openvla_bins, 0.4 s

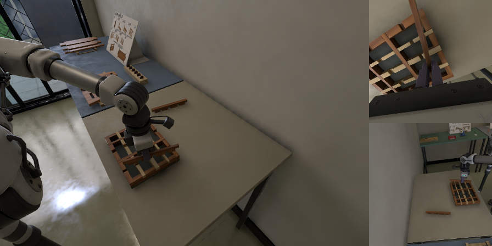R -125 106 584, 1 74 67, 36 62 -70, 7. Base. Camera 542, -1 -74 -67

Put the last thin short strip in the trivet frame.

116 126 133 127 98 103 0 128 128 128
